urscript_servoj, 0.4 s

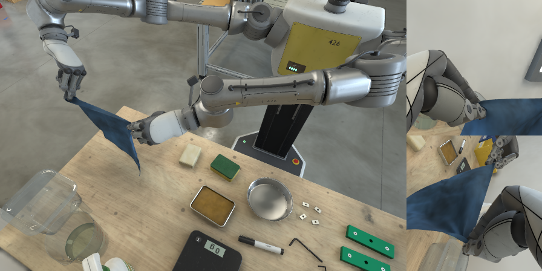R joints 61 83 -32 62 120 -81 -97, 683 -618 292, 58 -8 -81, 13 99 0, 0, tips 17 43 136, 18 54 135, 7 48 68, -11 47 60. L joints 110 8 -92 58 -142 17 -43, 687 -384 283, 5 -86 -51, -95 12 -30, 0, tips 17 -44 135, 18 -57 136, 7 -49 67, -11 -47 60. Torso joints 737. Camera 948 -49 759, -54 -26 -80, -44 90 1
servoj([1.0607, 1.4505, -0.5598, 1.0822, 2.0862, -1.4067, -1.6988]) # right
rq_move(255) # right
set_thumb([0.017, 0.043, 0.136]) # right
set_index([0.018, 0.054, 0.135]) # right
set_middle([0.007, 0.048, 0.068]) # right
set_ring([-0.011, 0.047, 0.060]) # right
servoj([1.9249, 0.1422, -1.5994, 1.0196, -2.4831, 0.2930, -0.7441]) # left
rq_move(255) # left
set_thumb([0.017, -0.044, 0.135]) # left
set_index([0.018, -0.057, 0.136]) # left
set_middle([0.007, -0.049, 0.067]) # left
set_ring([-0.011, -0.047, 0.060]) # left
set_torso([0.737])

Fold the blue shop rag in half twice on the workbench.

servoj([1.0512, 1.4467, -0.5647, 1.0872, 2.0696, -1.3732, -1.6726]) # right
set_thumb([0.022, 0.081, 0.117]) # right
set_index([0.025, 0.020, 0.116]) # right
set_ring([-0.011, 0.046, 0.061]) # right
servoj([1.9161, 0.1395, -1.5809, 1.0177, -2.5046, 0.3175, -0.7398]) # left
set_thumb([0.022, -0.081, 0.117]) # left
set_index([0.025, -0.021, 0.117]) # left
set_middle([0.007, -0.048, 0.068]) # left
